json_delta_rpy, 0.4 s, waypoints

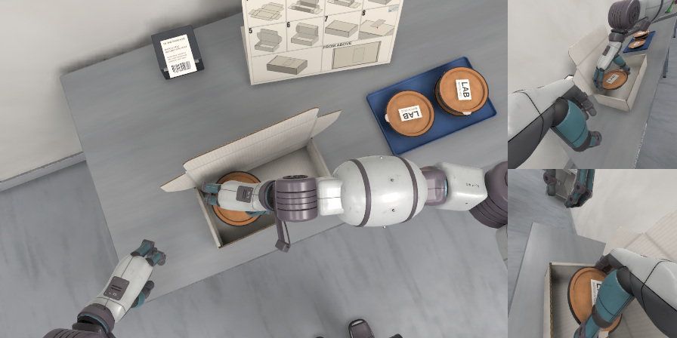R 735 188 101, 3 2 -100, 59 80 3, 119, tips 21 -18 149, 30 135 150, 6 135 152. L 655 425 193, 0 -11 -99, -78 62 -7, 37, tips 21 -29 153, 30 -87 155, 6 -87 154. Base. Camera 635 189 1079, 17 -7 -98, -39 -92 0

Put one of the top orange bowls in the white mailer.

{"right": {"position": {"x": -1.7, "y": -1.6, "z": -48.2}, "rotation": {"roll": 0.0, "pitch": 0.0, "yaw": 0.5}, "grip": 0.99, "thumb": {"thumb_x": -0.7, "thumb_y": 8.2, "thumb_z": 2.1}, "index": {"index_x": -1.4, "index_y": -12.6, "index_z": 4.0}, "middle": {"middle_x": 0.9, "middle_y": -7.7, "middle_z": 1.0}}, "left": {"position": {"x": -0.3, "y": -0.4, "z": 0.3}, "thumb": {"thumb_x": 0.1, "thumb_y": -0.2, "thumb_z": 0.0}}, "base": {"forward": -0.1, "left": 0.1, "turn_left": 0.0}}
